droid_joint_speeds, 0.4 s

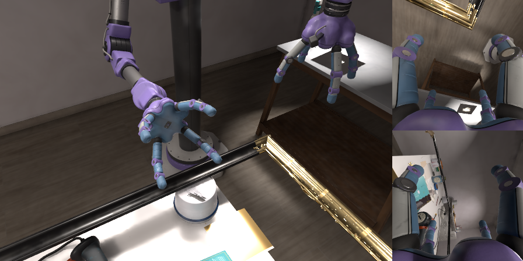R joints 10 19 87 -28 -4 100, 798 -417 1014, 99 -6 8, -10 -77 63, 195, tips 0 -110 179, 109 0 179, 0 109 179, -109 0 179. L joints 71 -18 35 46 -138 134, 761 36 1058, 0 0 -100, -41 -91 0, 195, tips 0 110 179, 110 0 179, 0 -110 179, -110 0 179. Camera 1223 -617 1493, -65 36 -67, 48 87 -1

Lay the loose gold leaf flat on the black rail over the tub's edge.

[0.17, -0.22, -0.10, 0.29, -0.32, -0.11, 0.00, 0.000, 0.000, 0.000, 0.000, 0.000, 0.000, 0.000, 0.000, 0.000, 0.000, 0.000, 0.000, 0.01, 0.00, -0.01, 0.00, 0.01, -0.01, 0.00, 0.000, 0.000, 0.000, 0.000, 0.000, 0.000, 0.000, 0.000, 0.000, 0.000, 0.000, 0.000]
